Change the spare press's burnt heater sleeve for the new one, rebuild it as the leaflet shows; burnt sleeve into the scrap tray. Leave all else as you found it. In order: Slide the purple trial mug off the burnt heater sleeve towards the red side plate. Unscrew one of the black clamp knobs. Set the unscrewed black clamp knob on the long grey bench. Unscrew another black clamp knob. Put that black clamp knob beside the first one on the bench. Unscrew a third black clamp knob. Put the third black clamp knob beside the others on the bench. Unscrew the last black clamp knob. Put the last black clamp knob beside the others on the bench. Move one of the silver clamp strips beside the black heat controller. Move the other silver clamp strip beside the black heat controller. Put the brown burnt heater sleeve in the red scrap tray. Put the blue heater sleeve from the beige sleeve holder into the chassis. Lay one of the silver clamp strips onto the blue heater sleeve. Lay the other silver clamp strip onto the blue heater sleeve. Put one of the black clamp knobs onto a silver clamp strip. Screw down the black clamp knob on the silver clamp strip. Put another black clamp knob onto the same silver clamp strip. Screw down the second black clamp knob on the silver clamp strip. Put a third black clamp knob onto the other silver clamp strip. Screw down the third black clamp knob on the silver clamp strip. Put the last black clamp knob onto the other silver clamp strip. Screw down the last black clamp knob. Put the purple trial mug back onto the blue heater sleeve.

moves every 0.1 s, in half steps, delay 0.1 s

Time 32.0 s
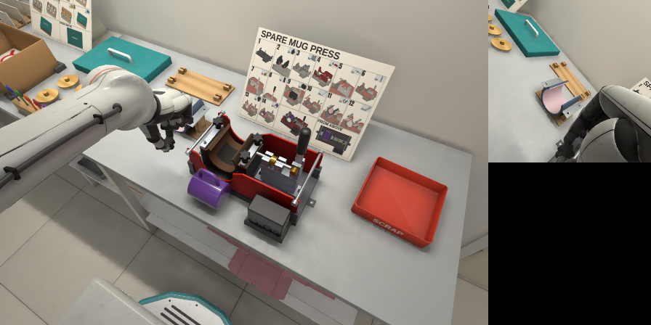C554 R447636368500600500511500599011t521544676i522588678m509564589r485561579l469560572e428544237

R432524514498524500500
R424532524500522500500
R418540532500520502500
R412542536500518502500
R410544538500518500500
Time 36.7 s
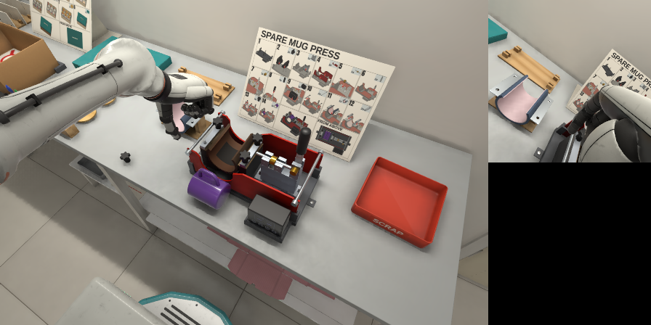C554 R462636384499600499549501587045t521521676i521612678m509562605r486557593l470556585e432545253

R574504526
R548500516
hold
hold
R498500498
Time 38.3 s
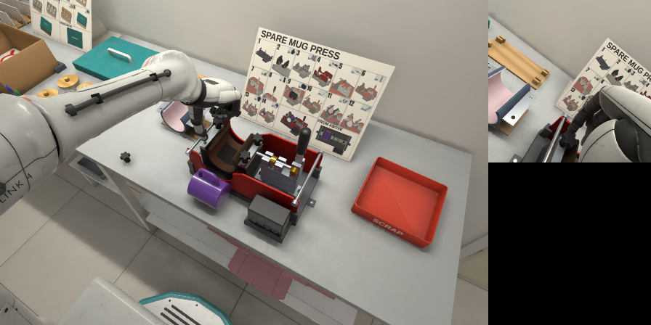C554 R476644388500600500549500587046t521521676i521614678m509562605r486557593l470556585e436546264

R456498488i500495500
R456498480i501490500
R474500468i501486500
R502500462i500485500
R528500464i500490500
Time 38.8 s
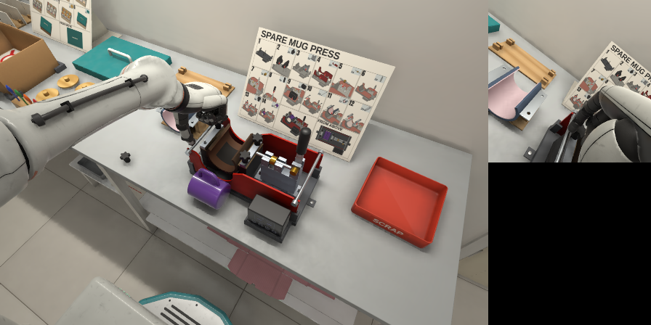C554 R468644384500600500548500587045t521521676i522612678m509562605r486557593l470556585e433545258

R548498476i499496500
R554498494i498502500
R544500514i498507500
R526500528i498511501
R500500534i499514501
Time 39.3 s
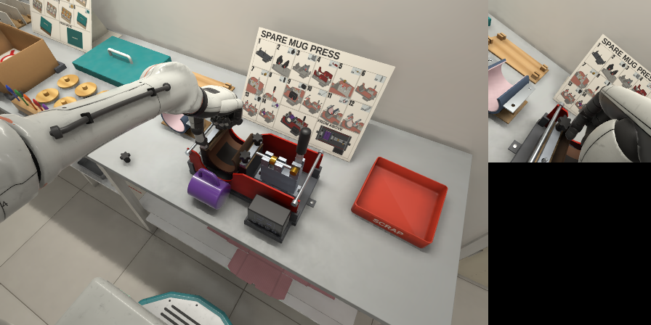C554 R478643381499600500549500587039t521521676i521600677m509562605r486557593l470556585e434545257

R474500532i499513501
R452498522i501509500
R444498504i503501500
R454498484i504494500
R474500468i503489501
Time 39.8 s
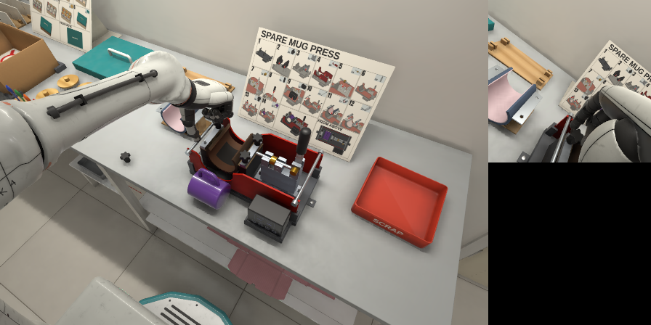C554 R470643387500600500549500587051t521521676i520624678m509562605r486557593l470556585e434546261

R502500462i501488500
R528500464i499488500
R548500476i498491500
R558498492
R546500514i496508501
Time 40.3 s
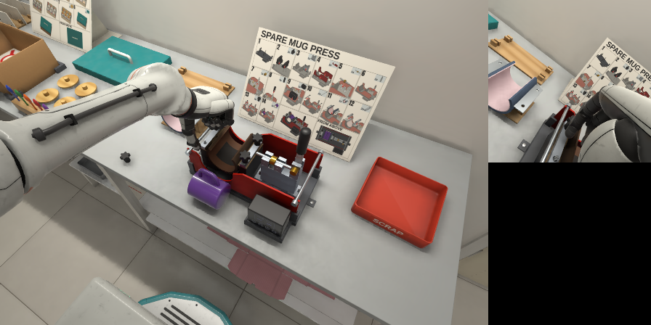C554 R474643380500600501548500588039t521521676i524600677m509562605r486557593l470556585e433545255

R528502528i496512501
R500502534i497516501
R474500534i499514500
R454498520i501509500
R444500504
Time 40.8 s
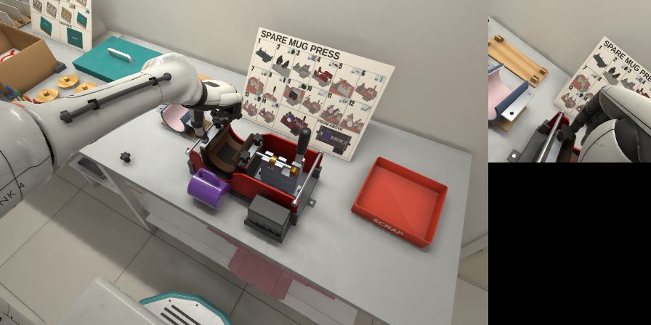C554 R476643387500600500549500587049t521521676i518619678m509562605r486557593l470556585e435546261

R456498482i503494500
R474498468i503489500
R502498462i501487500
R526500464i500487500
R548500476i498490500
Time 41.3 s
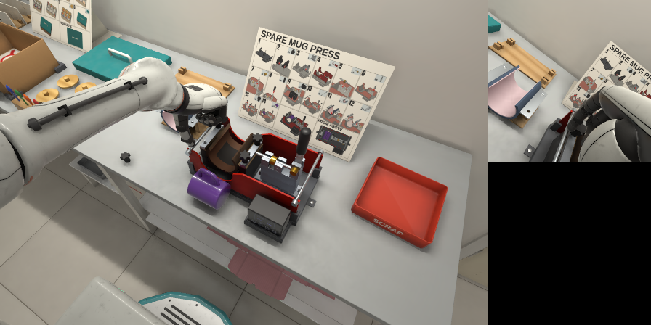C554 R468643382500600501548499588047t521521676i526615678m509562605r486557593l470556585e433545256

R560500490i496497500
R550500512i496507500
R528502528i496512501
R498502536i498514501
R472500532i499512501
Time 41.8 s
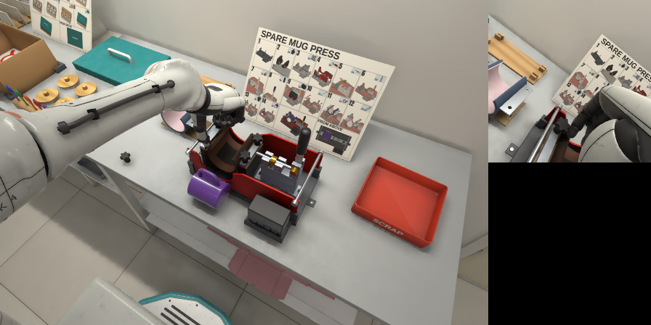C554 R479643383499600500549500587042t521521676i520606678m509562605r486557593l470556585e435545258

R454498520i501507500
R446498504
R454498484i503493500
R474500468i503489500
R502500460i502487500
